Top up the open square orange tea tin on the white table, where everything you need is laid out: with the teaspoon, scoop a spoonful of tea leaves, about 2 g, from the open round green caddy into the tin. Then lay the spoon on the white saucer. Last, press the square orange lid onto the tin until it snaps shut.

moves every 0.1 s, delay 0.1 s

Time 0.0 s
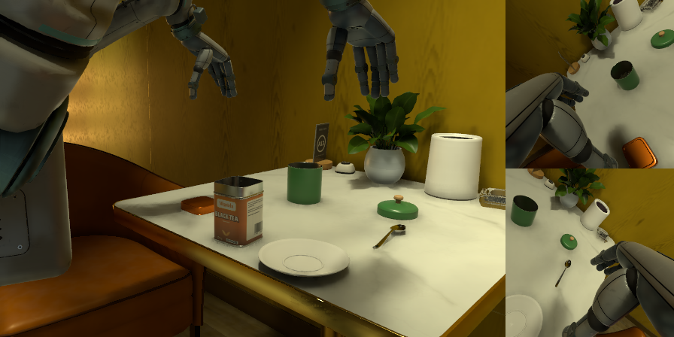C512 R538507417500600501568499573093t515490622i521603619m504605623r487605619l472601598e502452313 L479512492500600500432500427093t515510622i521397619m504395623r487394619l472398598e383503477

hold
R501500496500501500500
R504499489500503500500
R508498477500506500500
R512498464500509500500
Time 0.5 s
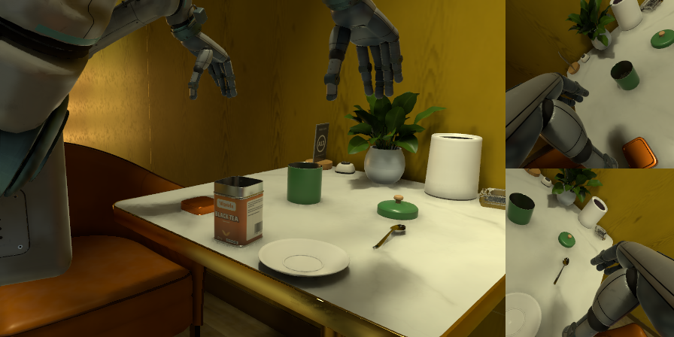C512 R540507412500600501571499570093t515490622i521603619m504605623r487605619l472602598e501452309 L479512492500600500432500427093t515510622i521397619m504395623r487394619l472398598e383503477

R515498455500511500500
R515499452500511500500
R516498452499511500500e501515462
R517497452499512500500e507524461
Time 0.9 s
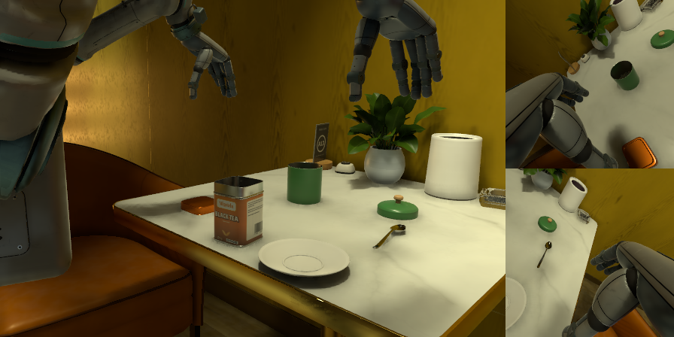C512 R547506391501600501582499557093t515490622i521603619m504605623r487605619l472602598e499455293 L478512492500600500432500427093t515510622i521397619m504395623r487394619l472398598e383503477

R518498450499512500500e504525463
R518499450499512500500e502526466
R517498451499512500500e503529469
R516498454499511501500e502529473
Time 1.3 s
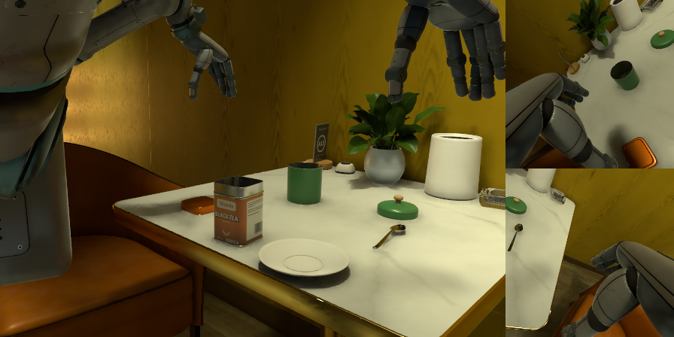C512 R555505369501600501591499541093t515490622i521603619m504605623r487605619l472602598e501468277 L479512492500600500432500427093t515510622i521397619m504395623r487394619l472398598e383503477

R514499463499509501500e499521481
R510499476499507500500e499512489
R505499488e500507495
R501500496
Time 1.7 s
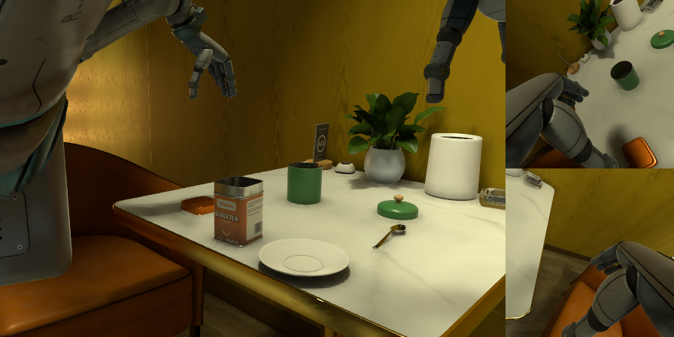C512 R559505358500600501595499531093t515490622i521603619m504605623r487605619l472602598e501475271 L479512492500600500432500427093t515510622i521397619m504395623r487394619l472398598e383503477

hold
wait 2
Lm500501500
Li498500500m500515501r500508502l500502501
Li496500500m500539494r500536501l501519507
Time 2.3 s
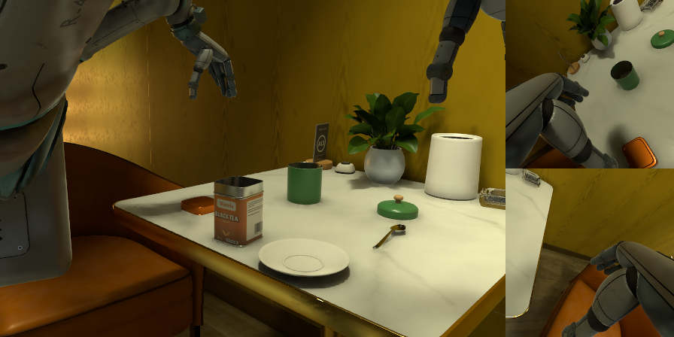C512 R559505357500600501595499531093t515490622i521603619m504605623r487605619l472602598e501475271 L479512492500600500432500427093t515510622i521397619m504396623r487395619l472398598e383503477

Li495500500m501558477r501558485l504543503
Lm502552466r503562465l508561482
Lm502531470r504540461l509550468
Li499500500r503517471l507528470
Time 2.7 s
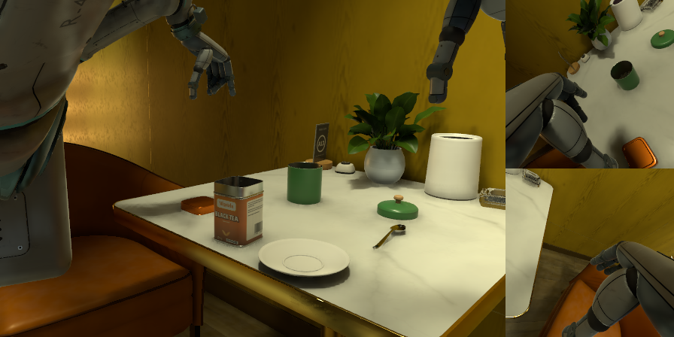C512 R559505357500600501595499531093t515490622i521603619m504605623r487605619l472602598e501475271 L479512492500600500432500427068t515510622i516397619m505457599r490459600l477451596e383503477

Lm501503493l503507486
Lm500501497l501501495
Lr500501497l501500497
L502501498499501500500
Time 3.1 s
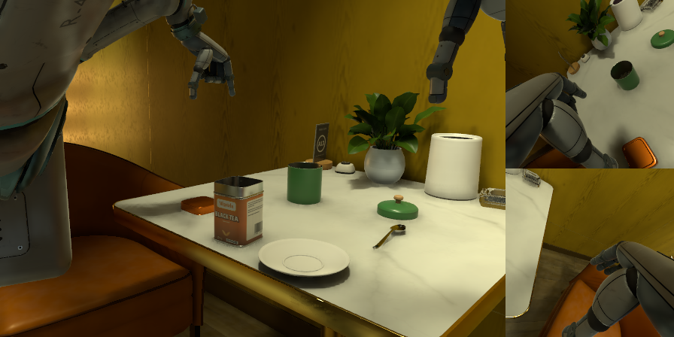C512 R559505357500600501595499531093t515490622i521603619m504605623r487605619l472602598e501475271 L479512492500600500432500427065t515510622i516397619m506463587r491468580l481467573e383503477

L505502495497502500500
L508504491496503500500
L511505487494505499500
L514506484492506499500
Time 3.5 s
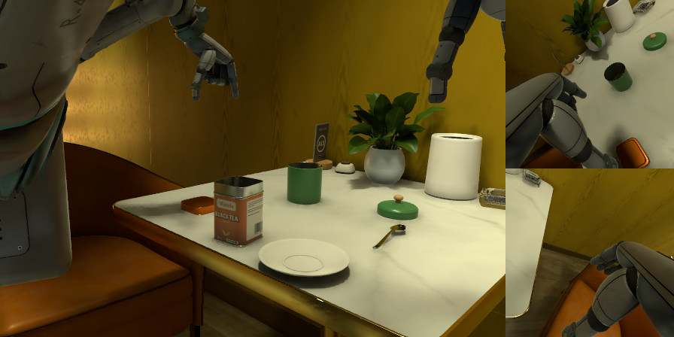C512 R559505357500600501595499531093t515490622i521603619m504605623r487605619l472602598e501475271 L482514488500600494428496430065t515510622i516397619m506463587r491469578l481467571e384502478

L516506480491507499500
L519507476489507498500
L521507473487508498500
L523506470486509497500
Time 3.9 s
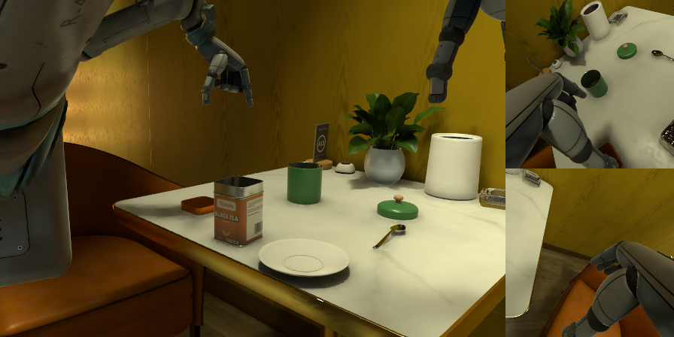C512 R559505357500600501595499531093t515490622i521603619m504605623r487605619l472602598e501475271 L490516477501597478421487440065t515510622i516397619m506463587r491469578l481467571e388498478

L524505467484508496500
L525504464482508496500
L528503462481507496500
L530501461479506495500
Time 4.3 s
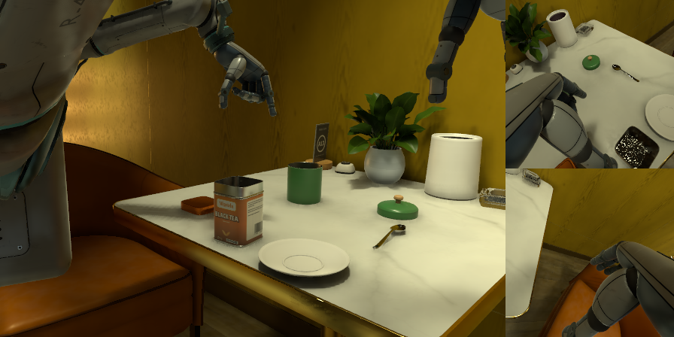C512 R559505357500600501595499531093t515490622i521603619m504605623r487605619l472602598e501475271 L502518460502588453413478455065t515510622i516397619m506463587r491469578l481467571e395493479

L531499461478505494500
L534496462477503493500
L536494464476500493500e524491499
L539494466475497493500e526490498
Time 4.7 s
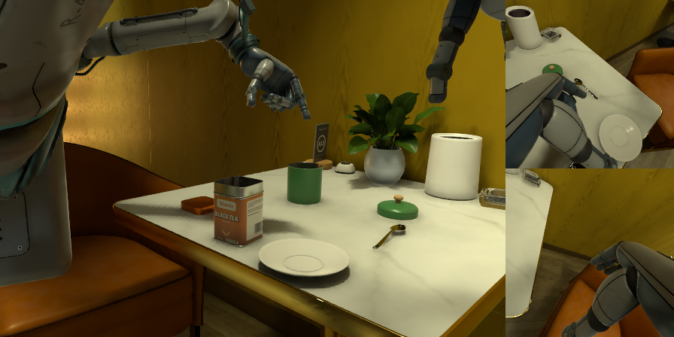C512 R559505358500600500595499531093t515490622i521603619m504605623r487605619l472602598e501475271 L517516443506567426409473468065t515510622i516397619m506463587r491469578l481467571e405489479

L542494472475494493500e527493498
L546496477476491494500e530495497
L548499484477488494500e531497496
L551503490478484495500e532499494
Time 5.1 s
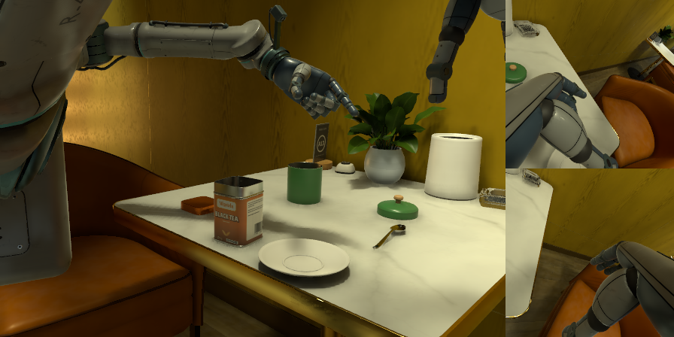C512 R559505357500600501595499531093t515490622i521603619m504605623r487605619l472602598e501475271 L538513432521536409410470468065t515510622i516397619m506463587r491469578l481467571e419486478

L552509497479480497500e533501493
L551516503481477499500e533503491
L549524509484474500500e533504489
L547533514485471503500
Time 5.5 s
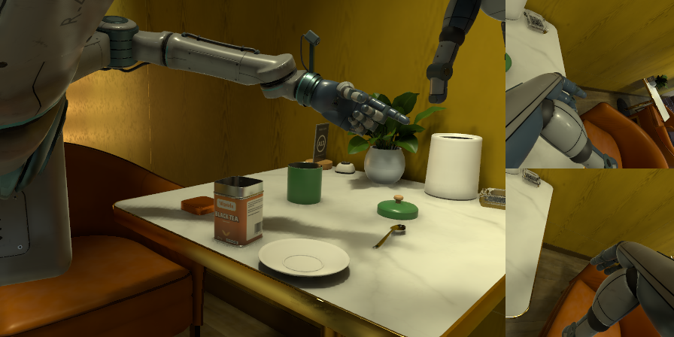C512 R559505357500600500595499531093t515490622i521603619m504605623r487605619l472602598e501475271 L561518433550510414423461450065t515510622i516397619m506463587r491469578l481467571e434488474

L542535515482469507500
L535528510472466509500
R500500500 L528516502458463509500
L520505494447463508500
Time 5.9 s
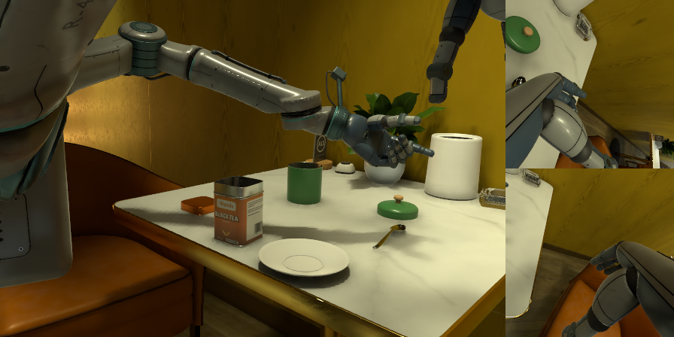C512 R559505358500600500595499531093t515490622i521603619m504605623r487605619l472602598e501475271 L578529439586488450457429445065t515510622i516397619m506463587r491469578l481467571e448492468

L512498489443466506500e520510488
L506500486441466504500e519508487
L501508489452466505500e521508484
L499520497478471511500e522507481
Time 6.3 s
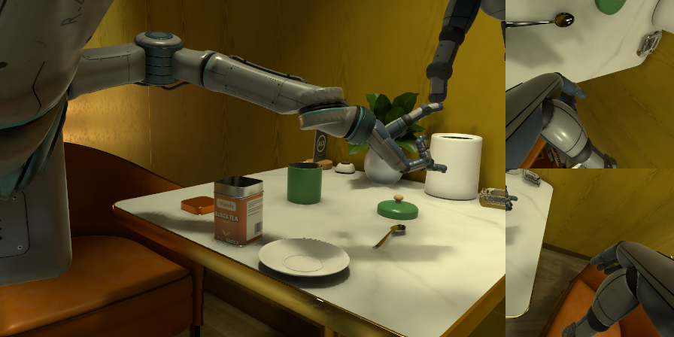C512 R559505358500600501595499531093t515490622i521603619m504605623r487605619l472602598e501475271 L582530437597479516478402502065t515510622i516397619m506463587r491469578l481467571e457496463

L499524507507484517500e519504481
L500521512523496519500e515502484
L500517514527502520500e512501486
L498516512527504520500e511500487
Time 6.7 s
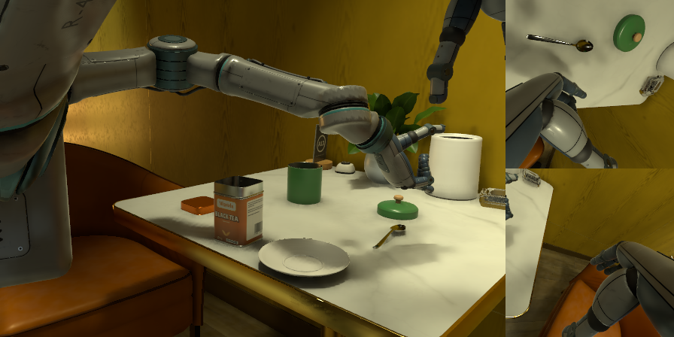C512 R559505358500600501595499531093t515490622i521603619m504605623r487605619l472602598e501475271 L582541441597500526506403477065t515510622i516397619m506463587r491469578l481467571e464497455

L497516510525505521500e510501487
L497515509522505522500e509501487
L496514508520506522500e509501487
L494513506518506522500e509500487
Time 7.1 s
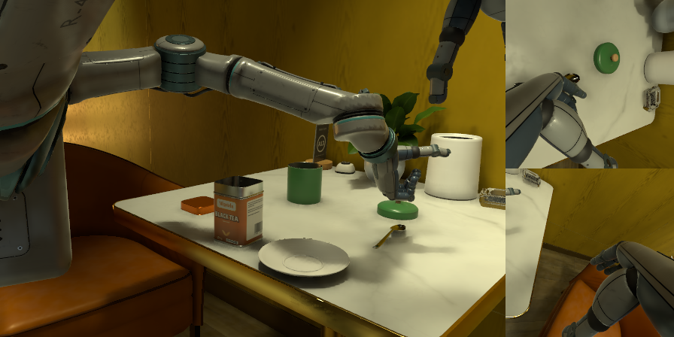C512 R559505358500600501595499531093t515490622i521603619m504605623r487605619l472602598e501475271 L580548445595524521532423445065t515510622i516397619m506463587r491469578l481467571e468498450

L493512505516506523500e508501487
L492512503514506522500e508501488
L492512502512507521500e507501489
L492511501511507521500e507501488
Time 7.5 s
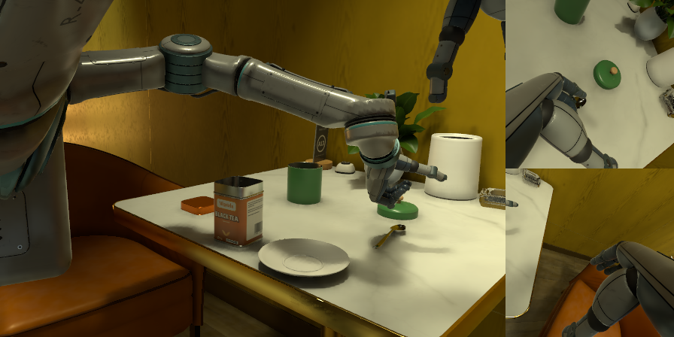C512 R559505358500600501595499531093t515490622i521603619m504605623r487605619l472602598e501475271 L576555447584551520547451427065t515510622i516397619m506463587r491469578l481467571e471498445

L491509500509506520500e506502489
L491507500507505519500e506501489
L491507499506505518500e505501490
L492507498505506517500e504501491
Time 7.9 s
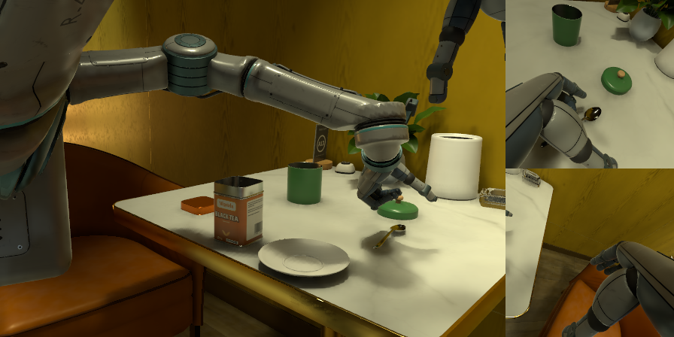C512 R559504358500600501595499531093t515490622i521603619m504605623r487605619l472602598e501475271 L571559447568571520551474418065t515510622i516397619m506463587r491469578l481467571e473498441

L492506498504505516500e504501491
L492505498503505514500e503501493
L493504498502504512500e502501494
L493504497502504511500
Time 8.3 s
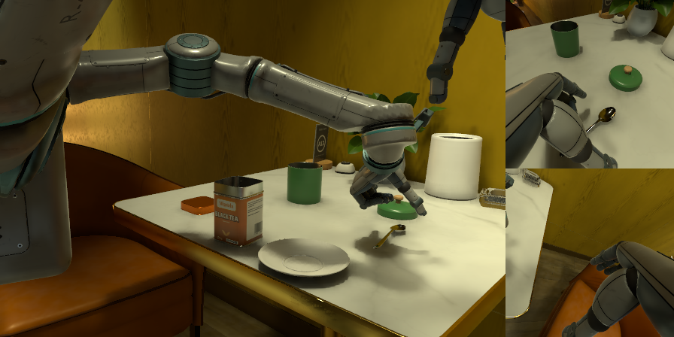C512 R559505358500600501595500531093t515490622i521603619m504605623r487605619l472602598e501475271 L567562446552583519549489413065t515510622i516397619m506463587r491469578l481467571e475499438

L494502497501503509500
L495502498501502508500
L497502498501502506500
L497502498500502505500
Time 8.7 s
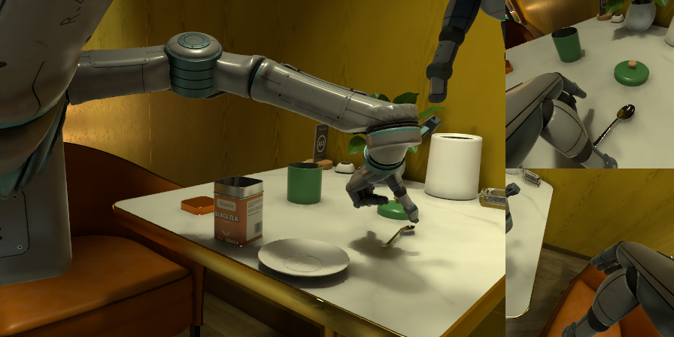C512 R559505358500600501595499531093t515490622i521603619m504605623r487605619l472602598e501475271 L565563444543589518546496411065t515510622i516397619m506463587r491469578l481467571e476499435

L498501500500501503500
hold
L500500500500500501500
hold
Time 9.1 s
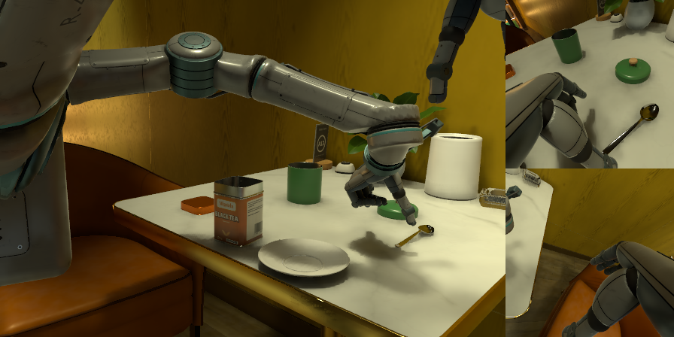C512 R559505358500600501595499531093t515490622i521603619m504605623r487605619l472602598e501475271 L564563444540590518545498411065t515510622i516397619m506463587r491469578l481467571e476498435

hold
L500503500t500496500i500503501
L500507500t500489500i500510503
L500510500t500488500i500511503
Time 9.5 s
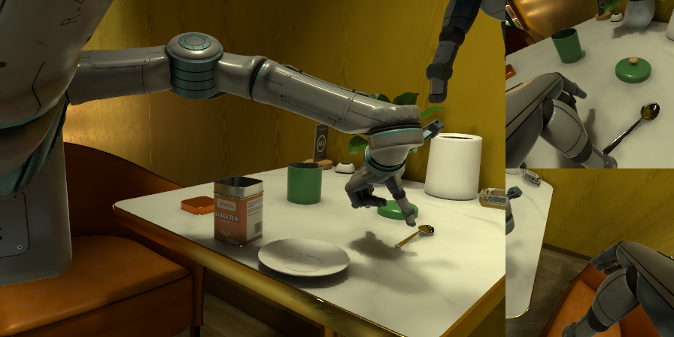C512 R559505358500600501595499531093t515490622i521603619m504605623r487605619l472602598e501475271 L564565444540590518545498411059t515506622i516400620m506463587r491469578l481467571e476499435

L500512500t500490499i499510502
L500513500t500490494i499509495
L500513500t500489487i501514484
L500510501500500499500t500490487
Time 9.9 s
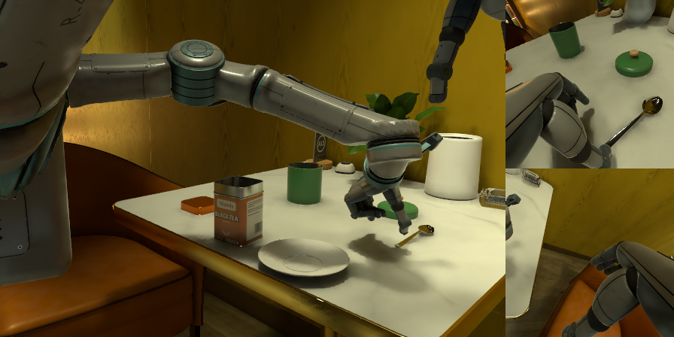C512 R559505358500600501595499531093t515490622i521603619m504605623r487605619l472602598e501475271 L564570444540590518545498411037t515491617i515415617m506463587r491469578l481467571e477503434

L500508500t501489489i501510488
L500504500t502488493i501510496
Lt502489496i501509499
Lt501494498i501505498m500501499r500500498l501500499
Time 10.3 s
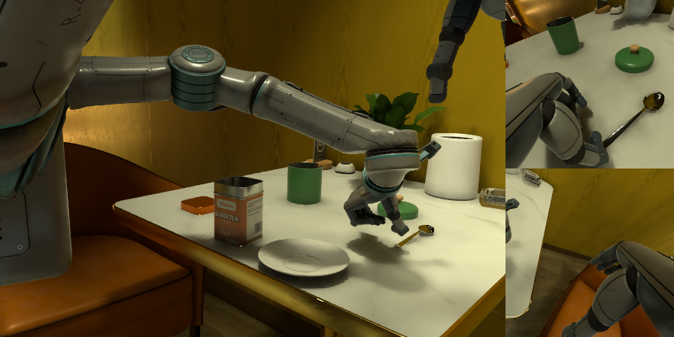C512 R559505358500600501595499531093t515490622i521603619m504605623r487605619l472602598e501475271 L564572444540590518545497411016t517477605i517428606m506464587r491469578l481467571e477504434

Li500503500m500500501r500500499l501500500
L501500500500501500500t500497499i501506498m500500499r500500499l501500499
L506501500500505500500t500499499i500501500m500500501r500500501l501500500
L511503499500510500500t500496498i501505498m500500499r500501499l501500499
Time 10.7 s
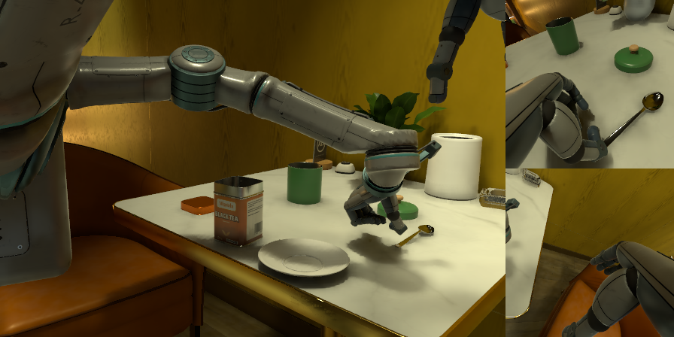C512 R559505358500600501595499531093t515490622i521603619m504605623r487605619l472602598e501475271 L565572444541590516542497409010t517473604i518433604m506464586r491469578l482467570e477504434

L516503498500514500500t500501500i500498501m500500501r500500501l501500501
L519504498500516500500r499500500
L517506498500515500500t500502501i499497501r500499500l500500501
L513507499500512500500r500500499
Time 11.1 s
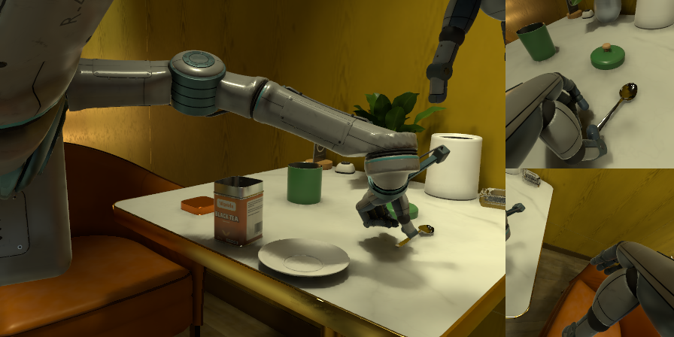C512 R559505358500600501595499531093t515490622i521603619m504605623r487605619l472602598e501475271 L573574443543590507521498402011t517474604i518431605m506464587r491469579l482468571e477507435

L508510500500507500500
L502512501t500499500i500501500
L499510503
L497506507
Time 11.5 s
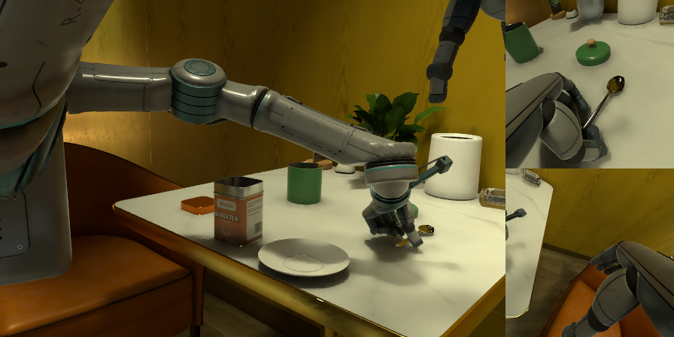C512 R559505358500600501595499531093t515490622i521603619m504605623r487605619l472602598e501475271 L575579444543590505515498401011t517473604i517432605m506464587r491468578l481468571e477510435

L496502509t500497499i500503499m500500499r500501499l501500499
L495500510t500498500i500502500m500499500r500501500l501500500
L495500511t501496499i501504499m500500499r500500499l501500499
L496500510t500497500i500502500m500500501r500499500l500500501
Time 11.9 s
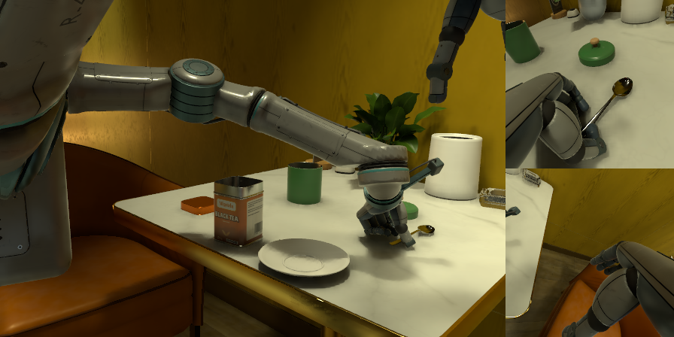C512 R559505358500600501595499531093t515490622i521603619m504605623r487605619l472602598e501475271 L573579448543590505515498401007t517471604i518434605m506464586r491469578l482468570e475509439

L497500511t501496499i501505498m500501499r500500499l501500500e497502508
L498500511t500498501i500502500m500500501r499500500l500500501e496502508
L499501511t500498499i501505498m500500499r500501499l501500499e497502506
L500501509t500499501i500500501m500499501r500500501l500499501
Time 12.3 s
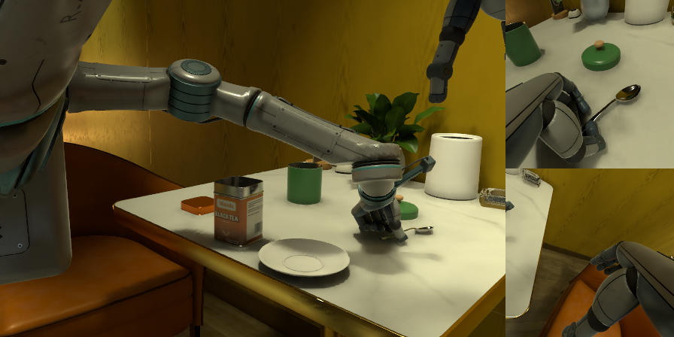C512 R559505358500600501595499531093t515490622i521603619m504605623r487605619l472602598e501475271 L572580453543590505515498401002t518468604i518438604m506464586r491469578l482468570e474509442

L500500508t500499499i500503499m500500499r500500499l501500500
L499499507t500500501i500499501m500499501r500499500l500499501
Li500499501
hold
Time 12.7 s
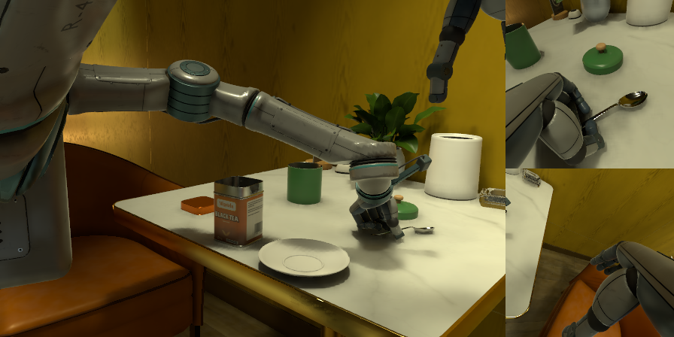C512 R559505358500600501595499532093t515490622i521603619m504605623r487605619l472602598e501475271 L571579456543590505515498401001t518467604i519438604m506464586r491468578l481468570e473509443

Lr500501500
Lr500501500
Lt500502500i500498500
L499500499
L499499497500499500500t500503500i499497500l501500500
L498499497
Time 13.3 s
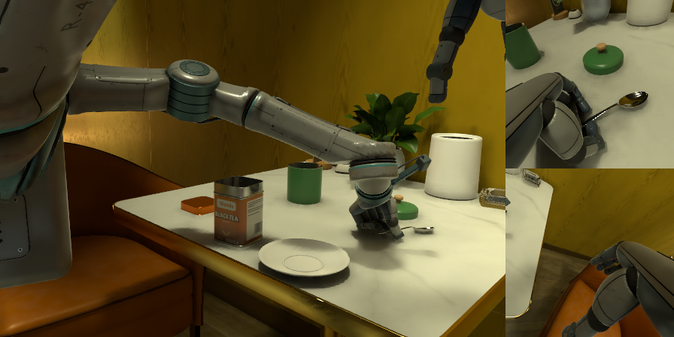C512 R559505358500600501595499531093t515490622i521603619m504605623r487605619l472602598e501475271 L571579455543590505516498401004t518468604i519436605m506463587r491469579l481467571e473509443

L498499497
hold
hold
hold
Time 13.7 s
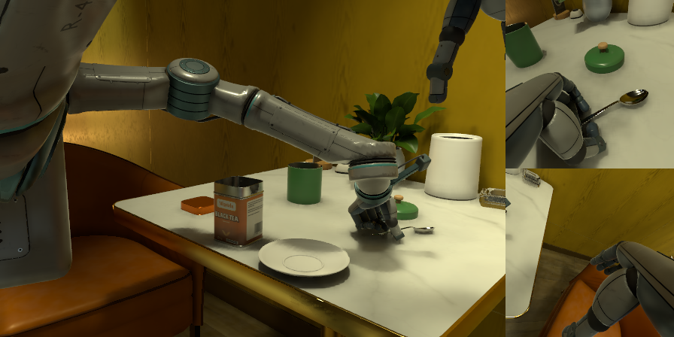C512 R559505358500600501595499531093t515490622i521603619m504605623r487605619l472602598e501475271 L570579454543590505516498401006t518470604i518435605m506463587r491469579l482467570e473509443

L500501500
L500502500
L501503500
L501503500
hold
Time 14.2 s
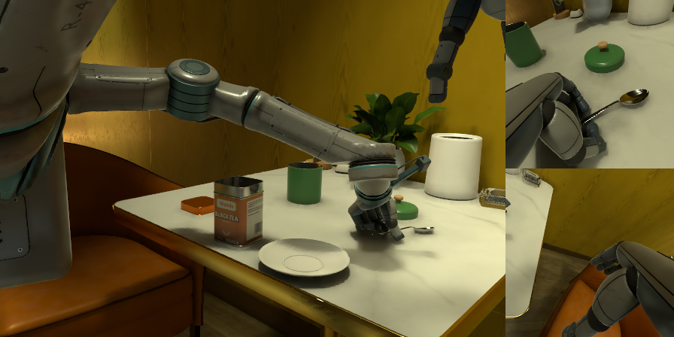C512 R559505358500600501595499531093t515490622i521603619m504605623r487605619l472602598e501475271 L571580454543590505516498401006t518470604i518435604m506463587r491469579l482467570e473509443

L500503499500500500500
hold
Li500499501
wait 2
Lt499495500i500504500
Lt500495500
L500502499
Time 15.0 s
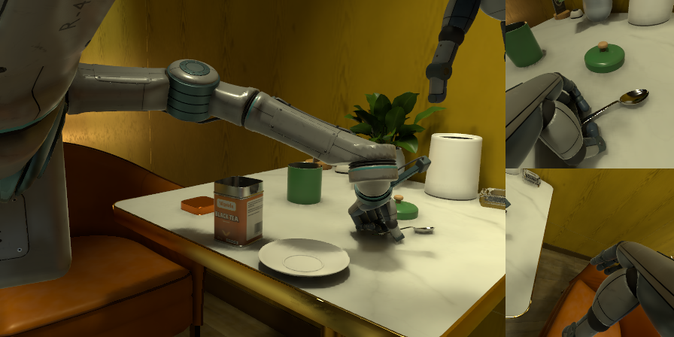C512 R559505358500600501595499531093t515490622i521603619m504605623r487605619l472602598e501475271 L571580454544590506517498401003t517468604i518436604m506463587r491469579l482467570e473509443

Li501504500
Lt500498500i501504500
Lt500502500i501504499
Lt499504500i500505499
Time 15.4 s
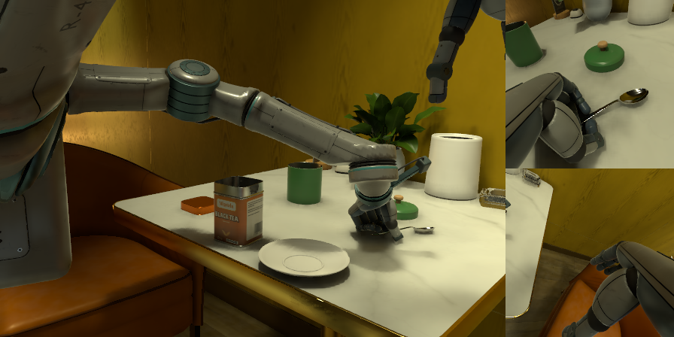C512 R559505357500600501595499531093t515490622i521603619m504605623r487605619l472602598e501475271 L571580454543590505516498401000t518465604i519441604m506463587r491469579l482467570e473509443

Lt499504500i500505499
L501501500
Lt499497500i500501499m500501499r500500498
Lt500494499i500502498m500502496r500501496l501501496
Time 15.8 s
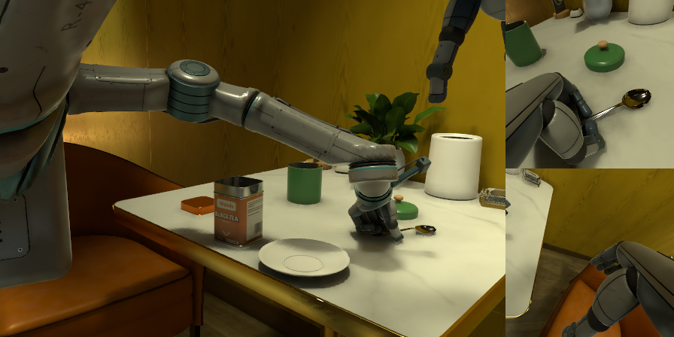C512 R559505358500600501595499531093t515490622i521603619m504605623r487605619l472602598e501475271 L571580454543590505517498401000t518467603i520446603m506463587r491469579l482467570e473510443

Lt500495499
Lt500496499i500503498m500502496r500501496
Lt500497499i501503498m500502496r500501496l501501496
Li501504498m500502496r500501496
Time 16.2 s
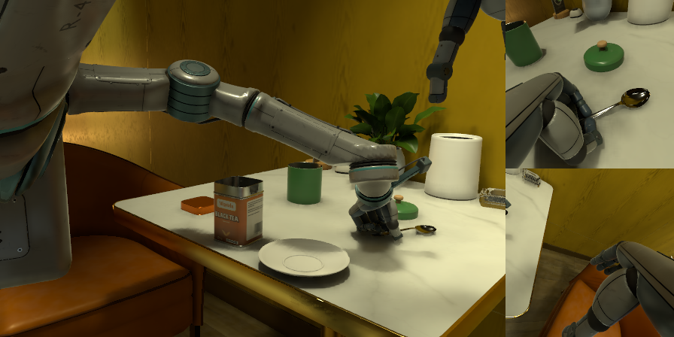C512 R559505357500600501595499531093t515490622i521603619m504605623r487605619l472602598e501475271 L571580454543590505516498401000t518463603i520446602m506465583r492470575l482469566e473509443

L500500501i501503499m500501496r500501496l501500496
L500499501m500501496r500501496l501500496
L500497501m500501496r500501496
L500494501t499499499i500503498m500501496r500501496
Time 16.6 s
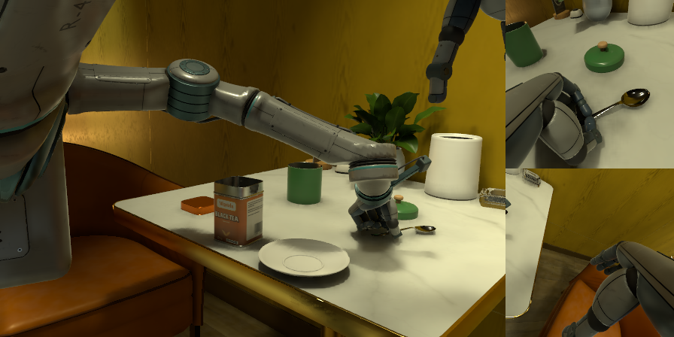C512 R559505358500600501595499531093t515490622i521603619m504605623r487605619l472602598e501475271 L571580454543590505516498401000t518462603i520446603m507467578r492471570l483469561e473509443

L500491502t499500500i499502499m500500498r500500497l501500500
L500490501i500502499m500499500r500499499l500500502
L500490501m500499502r500499500l500500503
L499491501t500498499i501503498r500499501
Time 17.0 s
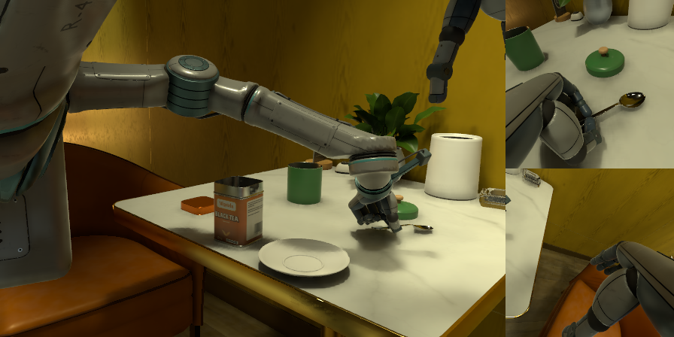C512 R559505358500600501595499531093t515490622i521603619m504605623r487605619l472602598e501475271 L571576455543590505516498401000t518462604i520446603m507467575r492471568l483469560e472506444

L499489501502500497500
L500487500504500492500
L500485499506500490500
L499483499507500488500
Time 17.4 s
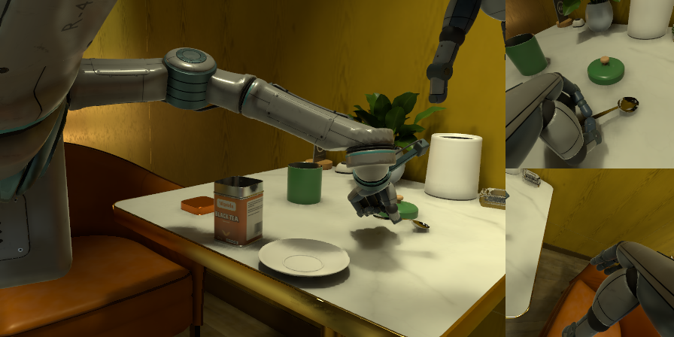C512 R559505358500600501595499531093t515490622i521603619m504605623r487605619l472602598e501475271 L571571455550586509516501401000t518462605i520447602m507467577r492470570l483469562e471502446

L499483499507501488500
L500482499507501487500
L500485500506500489500
L500490500504500492500
